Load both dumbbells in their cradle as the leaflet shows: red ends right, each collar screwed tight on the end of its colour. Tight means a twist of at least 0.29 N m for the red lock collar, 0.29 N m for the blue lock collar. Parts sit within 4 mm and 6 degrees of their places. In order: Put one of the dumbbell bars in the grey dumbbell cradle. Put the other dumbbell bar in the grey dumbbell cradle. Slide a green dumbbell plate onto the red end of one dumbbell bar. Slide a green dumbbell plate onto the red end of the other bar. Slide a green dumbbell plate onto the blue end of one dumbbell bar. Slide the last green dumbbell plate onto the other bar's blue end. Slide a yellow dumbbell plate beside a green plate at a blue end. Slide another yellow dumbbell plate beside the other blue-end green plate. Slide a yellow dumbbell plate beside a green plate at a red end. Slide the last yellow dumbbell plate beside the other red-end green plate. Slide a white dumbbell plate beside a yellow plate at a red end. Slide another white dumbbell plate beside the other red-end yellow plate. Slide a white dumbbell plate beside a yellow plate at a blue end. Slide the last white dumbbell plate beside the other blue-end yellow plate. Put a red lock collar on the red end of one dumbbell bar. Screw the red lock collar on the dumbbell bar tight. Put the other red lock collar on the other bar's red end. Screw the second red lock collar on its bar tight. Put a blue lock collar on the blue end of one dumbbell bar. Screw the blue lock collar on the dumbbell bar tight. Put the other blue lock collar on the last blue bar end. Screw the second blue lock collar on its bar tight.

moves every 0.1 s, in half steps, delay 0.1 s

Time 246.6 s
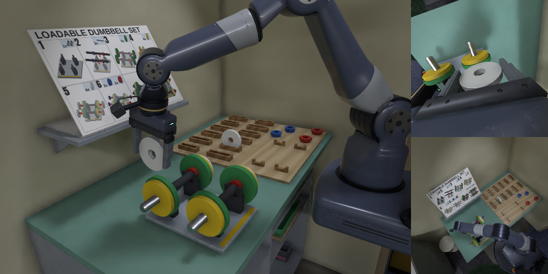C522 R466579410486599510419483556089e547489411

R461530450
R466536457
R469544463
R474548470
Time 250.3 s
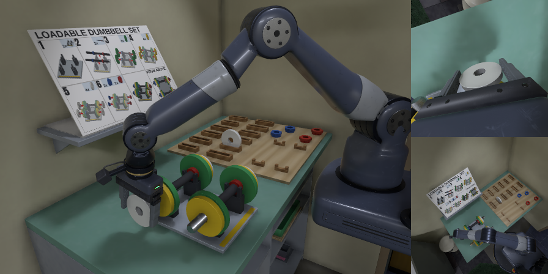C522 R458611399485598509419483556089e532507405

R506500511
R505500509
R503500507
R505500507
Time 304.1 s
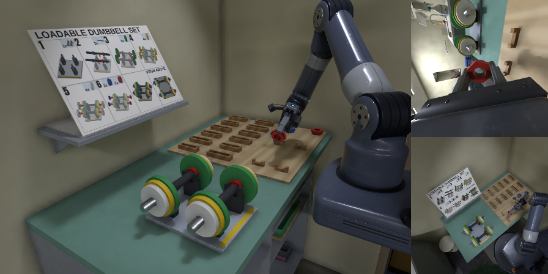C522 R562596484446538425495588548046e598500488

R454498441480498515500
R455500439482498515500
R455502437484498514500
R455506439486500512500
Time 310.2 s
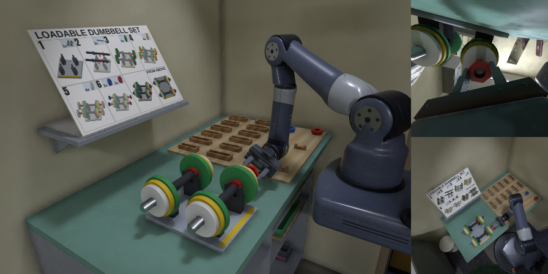C522 R532608441444501417575543450046e562524490

R496500497460502443500
R496500497460502443500
R494500497460500443500
R494500497460500443500
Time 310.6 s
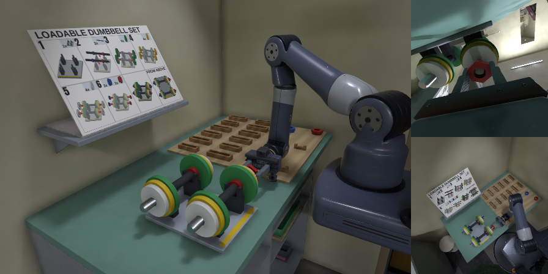C522 R532608440443501418582493443046e562524490

R494498497460502443500
R494500497460502443500
R496500499460500443500
R496500499460500443500
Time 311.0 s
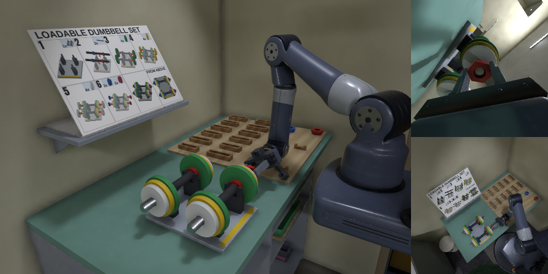C522 R532608440443501418568444453046e561524489

R496500499460500443500
R494500499460502443500
R494500499472502457500
R494500499487500480500
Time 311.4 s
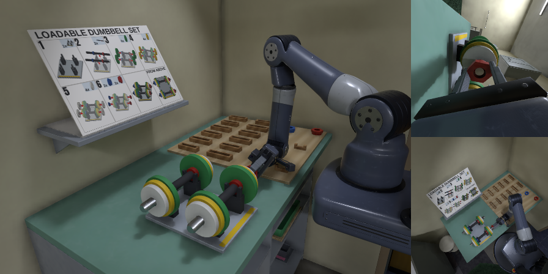C522 R532608439444501417535410475046e561524489

hold
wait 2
R496502499
hold
R494502497
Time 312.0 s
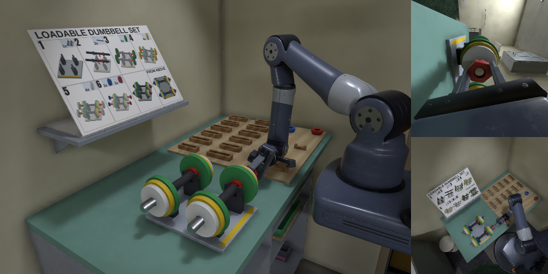C522 R531608439444501417527406481046e561524489

R493504495
R493502495
R496502499
hold
hold
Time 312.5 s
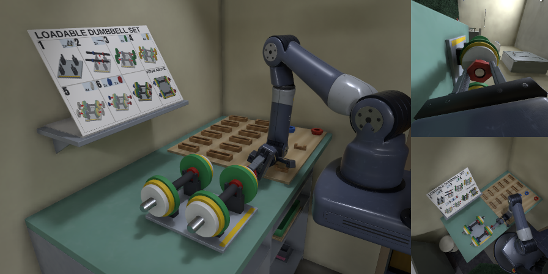C522 R531608439444501417527406481046e560524489

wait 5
R494502497
hold
R493502495
R491502493
hold
R496502499
hold
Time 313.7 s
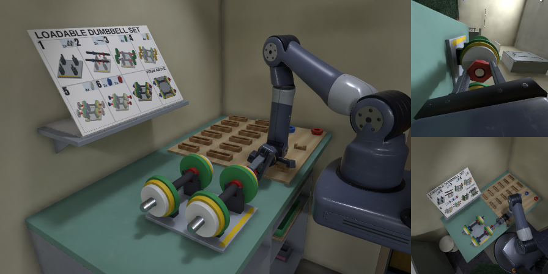C522 R531608439444501417527406481046e560524489

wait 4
R496502499500500500500
hold
hold
hold
R496504499500500500515
hold
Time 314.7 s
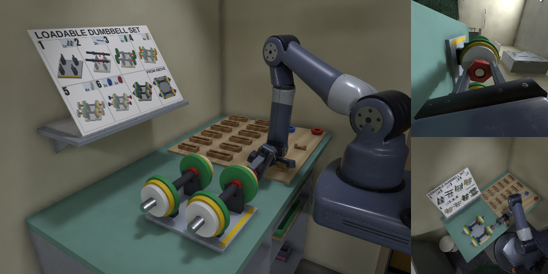C522 R531608439444501417527406481046e560524489

hold
R498502500
R498502500510500514500
R498504500531500547500
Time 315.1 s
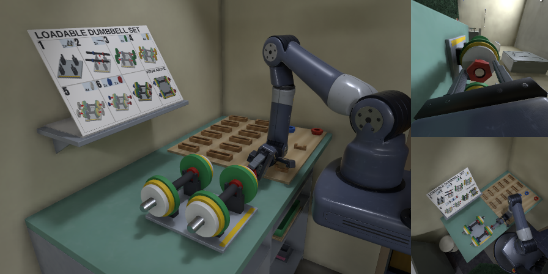C522 R531608439444501417528406480061e560524489

R496504499551500576500
R496504499558500585500
R496502499558500585500
R498502500558500585500
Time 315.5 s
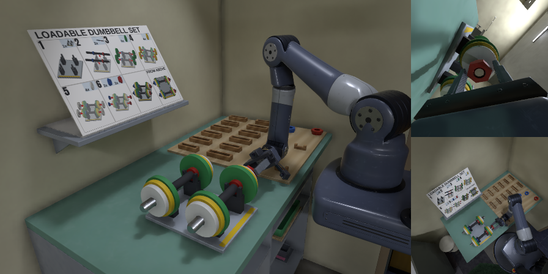C522 R531608439444501417570447452061e560524489

R498504500560500588500
R498504500560500586500
R496504499558498585500
R496502499558498585500
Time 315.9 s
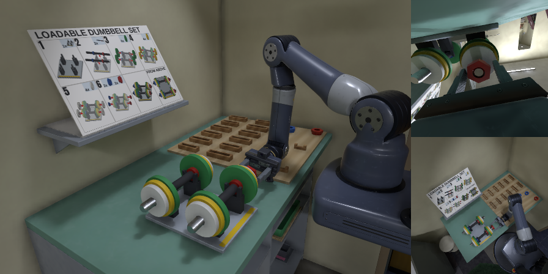C522 R531608439443501418580523445061e561524489

R496502499560500586500
R498502500558500585500
R498504500558498585500
R496504499558498585500
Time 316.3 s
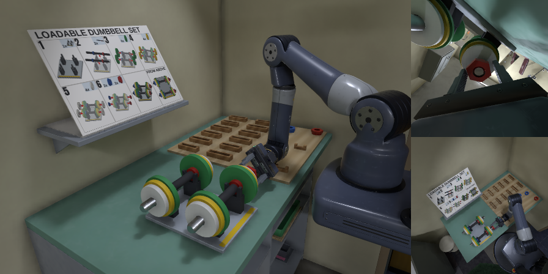C522 R531608439444500417544585470061e560524489

R496504499560500586500
R496504499560500586500
R498502500550500572500
R498502500526500540500
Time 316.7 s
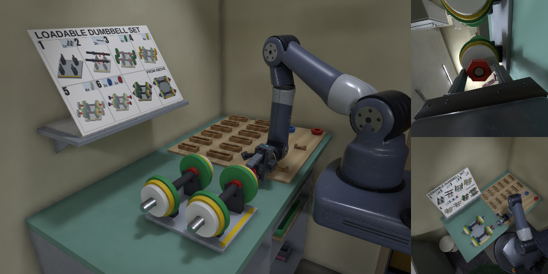C522 R531608439443501417490599508061e560524489

hold
hold
R496504499500500498460
R496504499500500498460
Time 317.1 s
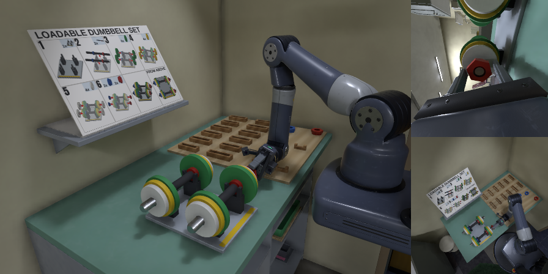C522 R531608439443500418472594519061e560525489

R496504499500500500460
R498502500500500500460
R498502500500500500490
R498502500500500500490
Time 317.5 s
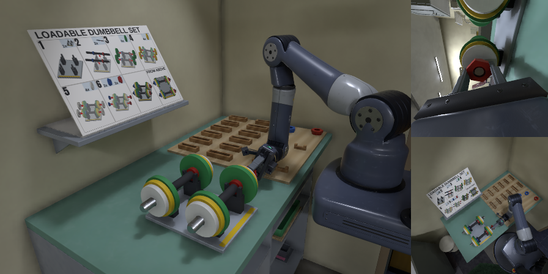C522 R531608439443501418473594520046e560524489

R498502500500500500490
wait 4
R496502499494500489500
R496502499475500462500
R494504497459500439500
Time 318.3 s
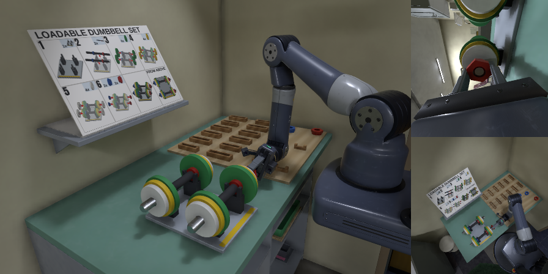C522 R531608439443501418479597515046e560524489

R494504497453500432500
R495504495453500432500
R494504497453500432500
R494504497452500430500
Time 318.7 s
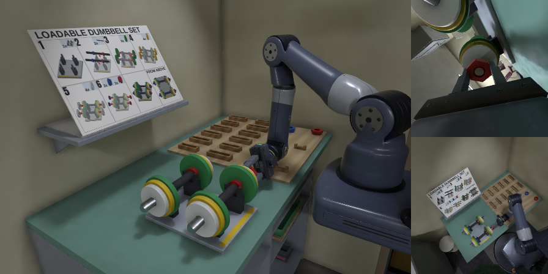C522 R531608439444501417528594482046e560524489

R494504497452502430500
R494506497452502430500
R494506497452502430500
R494506497452502430500
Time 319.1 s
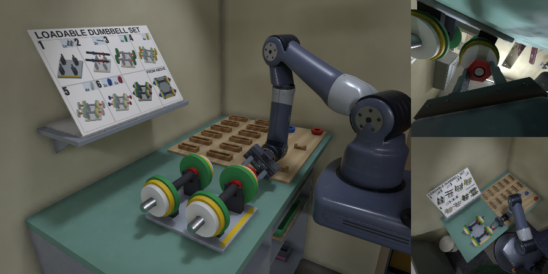C522 R531607439444501417569556454046e560524488

R496506497454502430500
R497506495454502430500
R497506495454502430500
R497506495454502430500
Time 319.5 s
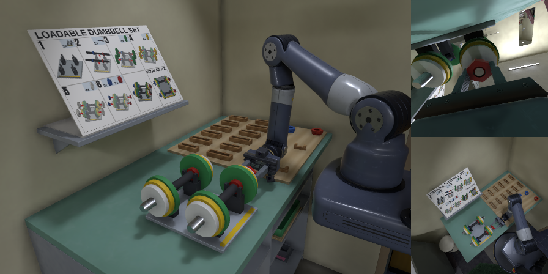C522 R530607439444500417583497444046e560524488

R497506495452502430500
R497506495452502428500
R497506495454502428500
R497506495454502428500
